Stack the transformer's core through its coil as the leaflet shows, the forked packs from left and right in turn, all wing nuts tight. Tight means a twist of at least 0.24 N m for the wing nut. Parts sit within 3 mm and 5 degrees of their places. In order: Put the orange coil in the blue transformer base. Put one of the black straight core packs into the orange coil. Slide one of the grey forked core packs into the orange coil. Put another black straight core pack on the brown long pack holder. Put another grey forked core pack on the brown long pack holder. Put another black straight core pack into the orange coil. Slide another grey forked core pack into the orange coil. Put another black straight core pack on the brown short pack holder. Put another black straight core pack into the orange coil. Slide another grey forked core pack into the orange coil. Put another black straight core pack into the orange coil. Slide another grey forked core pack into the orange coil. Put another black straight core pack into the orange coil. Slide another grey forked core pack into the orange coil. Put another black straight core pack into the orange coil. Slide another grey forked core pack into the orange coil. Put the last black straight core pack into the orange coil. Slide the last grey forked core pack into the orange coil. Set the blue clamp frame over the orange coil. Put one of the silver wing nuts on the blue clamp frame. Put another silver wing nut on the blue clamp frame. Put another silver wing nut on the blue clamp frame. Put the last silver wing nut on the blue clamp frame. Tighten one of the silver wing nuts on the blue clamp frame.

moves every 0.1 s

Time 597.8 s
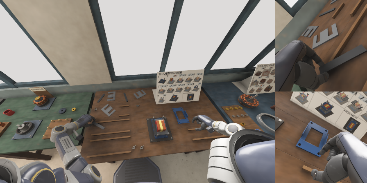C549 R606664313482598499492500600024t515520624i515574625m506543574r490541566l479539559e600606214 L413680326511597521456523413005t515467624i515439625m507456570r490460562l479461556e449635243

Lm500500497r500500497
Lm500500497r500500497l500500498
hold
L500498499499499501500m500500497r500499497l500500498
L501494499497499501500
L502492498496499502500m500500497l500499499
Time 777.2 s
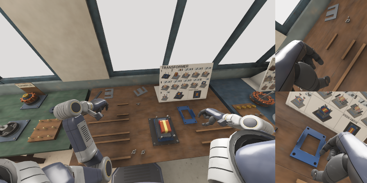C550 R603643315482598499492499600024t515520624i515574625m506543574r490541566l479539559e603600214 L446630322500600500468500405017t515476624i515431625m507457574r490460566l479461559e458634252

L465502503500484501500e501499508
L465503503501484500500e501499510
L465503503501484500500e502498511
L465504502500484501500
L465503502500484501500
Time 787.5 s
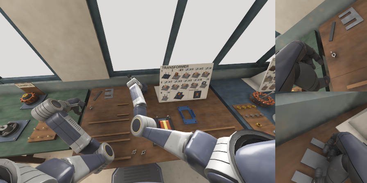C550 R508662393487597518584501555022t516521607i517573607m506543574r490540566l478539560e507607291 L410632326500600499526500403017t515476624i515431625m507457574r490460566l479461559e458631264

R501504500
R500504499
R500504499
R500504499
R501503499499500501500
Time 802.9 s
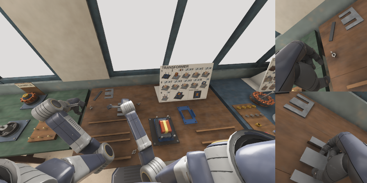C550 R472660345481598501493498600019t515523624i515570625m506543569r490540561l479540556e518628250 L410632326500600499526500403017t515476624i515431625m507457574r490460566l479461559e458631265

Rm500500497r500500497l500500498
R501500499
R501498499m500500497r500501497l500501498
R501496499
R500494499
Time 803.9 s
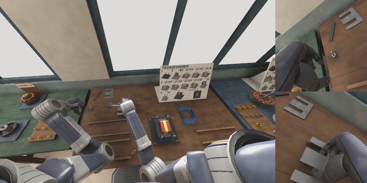C550 R472657345481598501493498600020t515523624i515570625m506545563r490542556l478541551e517628250 L410632326500600499526500403017t515476624i515431625m507457574r490460566l479461559e458631264

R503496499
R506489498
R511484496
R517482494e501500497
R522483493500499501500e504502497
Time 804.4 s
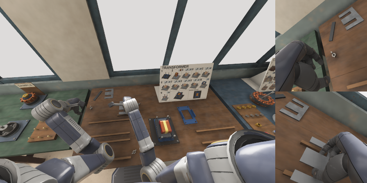C549 R479648341481598501493498600020t515523624i515570625m506545562r490542556l478541551e520626246 L412630323500600499526499403017t515476624i515431625m507457574r490460566l479461559e460629261

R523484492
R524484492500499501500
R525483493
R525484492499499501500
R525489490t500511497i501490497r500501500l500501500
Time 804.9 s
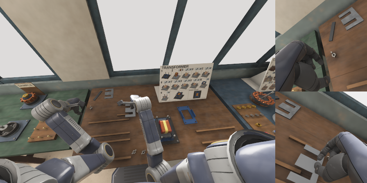C550 R490641340479598500491498600000t516537621i517555622m506545562r490542556l478541551e523631248 L410632326500600499526500403017t515476624i515431625m507457574r490460566l479461559e458631265

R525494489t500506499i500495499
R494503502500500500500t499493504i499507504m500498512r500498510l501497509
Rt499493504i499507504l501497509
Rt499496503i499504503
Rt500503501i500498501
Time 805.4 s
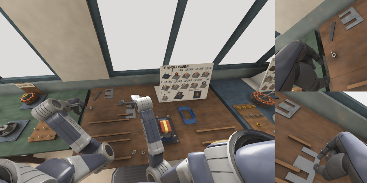C550 R490641340479598500491498600003t515534624i516560625m506543574r490541565l479539560e524631249 L410632326500600499526499403017t515476624i515431625m507457574r490460566l479461559e459631264

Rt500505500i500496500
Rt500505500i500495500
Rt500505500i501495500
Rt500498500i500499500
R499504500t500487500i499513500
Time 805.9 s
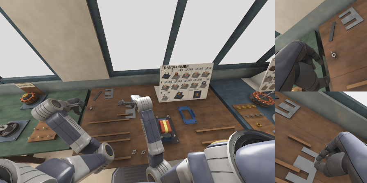C550 R490641340479598500491498600000t515538624i516555626m506543574r490541566l479539560e524631249 L410632326500600499526500403017t515476624i515431625m507457574r490460566l479461559e458631265

R498507500t500481500i499519500
R497511500499500501500i499516500
R495514502498501501500
R495515502498501501500
R495515501
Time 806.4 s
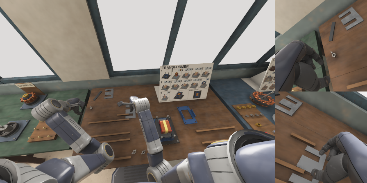C550 R487648341478598498492501600022t515521624i515573626m506543574r490541566l479539560e524631249 L410632326500600499526500403017t515476624i515431625m507457574r490460566l479461559e458631265

R497512501
R498508500499500501500
R500504500
hold
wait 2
Rt500498500i500503500
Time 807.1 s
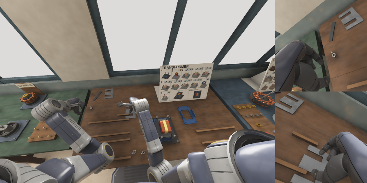C550 R486651341477597497492502600023t515520624i515573626m506543574r490541566l479539560e525632249 L410632326500600499526500403017t515476624i515431625m507457574r490460566l479461559e458631265

Rt499489501i499513501
Rt500478501i500524500
Rt500473499i500524499
Rt501478497i501520497
hold
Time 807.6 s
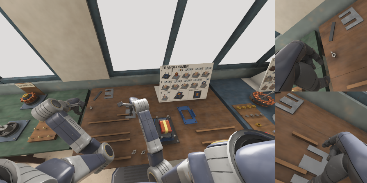C550 R486651341477597497492502600064t515493624i515601625m506543574r490541566l479539560e525632249 L410632326500600499526500403017t515476624i515431625m507457574r490460566l479461559e458631265

hold
Rt500498500
hold
hold
R500504499t500511502i500495502
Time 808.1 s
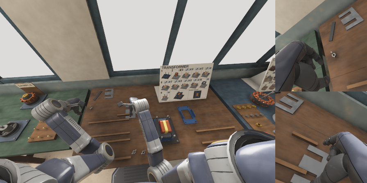C550 R486651341477597497492502600072t515488623i515606624m506543574r490541566l479539560e525632249 L410632326500600499526500403017t515476624i515431625m507457574r490460566l479461559e458631265

R500507499i500489502
R501510499500500499500t500513501i500489502
R501512499t500509497i500488497
R500512499t500509492i500490492e502500497
R500513499t500510486i500489486
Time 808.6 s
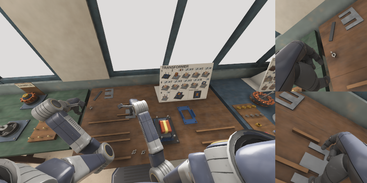C550 R486656341478598497492502600044t516506622i516587623m506543574r490541566l479539560e527632248 L410632326500600499526500403017t515476624i515431625m507457574r490460566l479461559e458631264

R500512499t500510485i500489485
R501511499500501500500t501512489i501490490
R501508499t500503497i500499499
R501505499t500504499i500498500m500500498r500500498l500500498
Rt500502499i500497499m499500500r500499500l501500500
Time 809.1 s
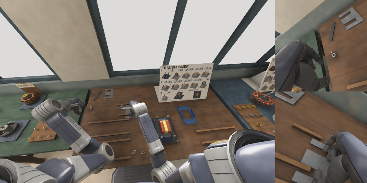C549 R488659338478598497493502600027t516518608i516577610m506543574r490541565l479539559e531631244 L412630323500600499526499403017t515476624i515431625m507457574r490460566l479461559e460629261

Rt500503498i500499499l500500499
R500501500t501508497i501495497m500500498r500500498l500500498
Rt500500499i500498499m501500500r500500501l500500501
Rt500501500i501494498m501500499r500501500l501500500
Rt500497501i500501501m500500502r500500502l500500502
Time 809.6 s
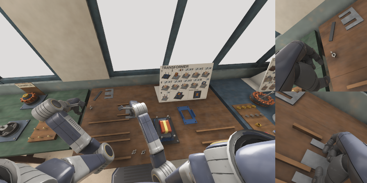C549 R488659339478598497493502600019t516522606i517570607m507543573r490540565l479539559e531631244 L412630323500600499526500403017t515476624i515431625m507457574r490460566l479461559e460629261

hold
hold
R501501499
R501502499
R501503499
R500504499
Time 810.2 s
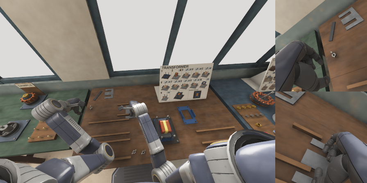C549 R488660339478598497493502600022t516521606i517573608m506543574r490540566l479539560e532631244 L412630323500600499526500403017t515476624i515431625m507457574r490460566l479461559e460629261

R500504499
R501504499500499500500
R501504499
R501504499
R501504499
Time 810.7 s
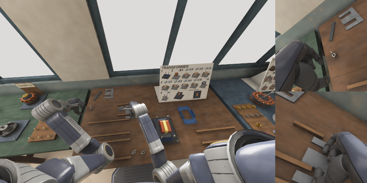C549 R488662338478598496492502600022t516521606i517573608m506543574r490540566l479539560e532631244 L412630323500600499526500403017t515476624i515431625m507457574r490460566l479461559e460629261

R501504499
R500503499
R500502499
hold
hold
R501502500
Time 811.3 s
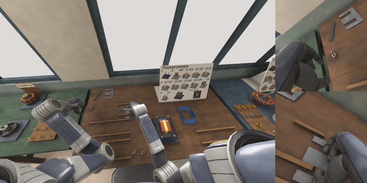C549 R488663338478598496492502600022t516521606i517573608m506543574r490540566l479539560e533632244 L412630323500600499526500403017t515476624i515431625m507457574r490460566l479461559e460629261

hold
R500502499
R500502499
R500503499
R500503499
hold
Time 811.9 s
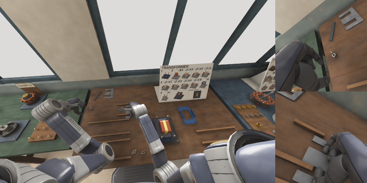C549 R488663339478598497492502600022t516521606i517572608m506543574r490540566l479539560e533632244 L412630323500600499526500403017t515476624i515431625m507457574r490460566l479461559e460629262

hold
Rt501505500i501495500
hold
Ri500495500
R500502499t500502499i500498499
Rt500505498i500495497m500500497r500500498l500500498
Rt500509497i501492496r500500497l501500497
Rt501509498m500500497
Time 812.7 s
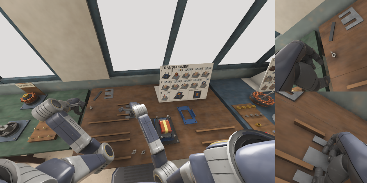C549 R488663339478598496492502600020t516522606i517571607m506543572r490540564l479539558e533632244 L412630323500600499526500403017t515476624i515431625m507457574r490460566l479461559e460629262

R501502499i502491497m500500497r500500497l501501497
Rm500500497r500500497
Rt501509497m500500497l500500498
Ri501491497m500500497r500500497l500500498
R500500499
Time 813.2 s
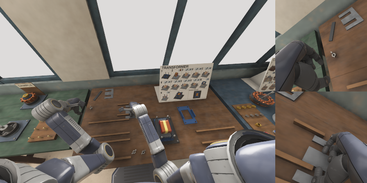C549 R488663339478598497492502600020t517522607i517571608m506543567r490540560l479540554e533632244 L412630323500600499526500403017t515476624i515431625m507457574r490460566l479461559e460629261

R500499499m500500497r500501497l500501498
R501497499
R501494499m500500497r500501498l500501498
R500492499
R500491499
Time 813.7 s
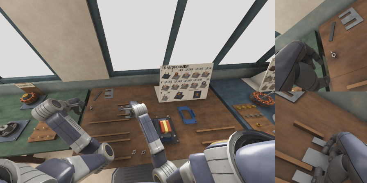C549 R488661338478598496492502600019t517522607i517570608m506543564r490541557l478541552e532631244 L412630323500600499526500403017t515476624i515431625m507457574r490460566l479461559e460629261

R500491499m500502499r500501499l500501499
R500493500
R497495501
R493496501r500502499
R490496502
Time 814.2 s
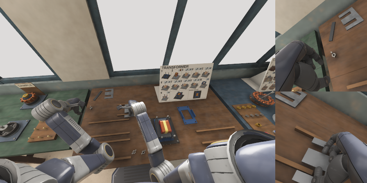C549 R485658339478598496492502600020t517522607i517570608m506545563r490543556l478542551e529630245 L412630323500600499526500403017t515476624i515431625m507457574r490460566l479461559e460629261

R487498503500499500500
R485499503
R485500505
R485501506501500500500
R486501505
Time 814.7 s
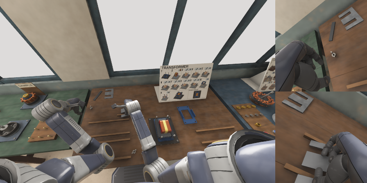C549 R477658341479598496490502599018t516521608i518562605m506545563r490543556l478542551e522628248 L412630323500600500526500403017t515476624i515431625m507457574r490460566l479461559e460629262

R488503506
R501502501500500500500
hold
Rt499510495
hold
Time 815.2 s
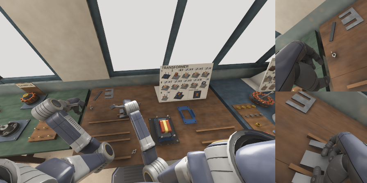C549 R476658340479598495489503599016t519523609i518562605m506545563r490543556l478542551e522628248 L412629323500600500526500403017t515476624i515431625m507457574r490460566l479461559e460629263

hold
hold
hold
R504502505
hold
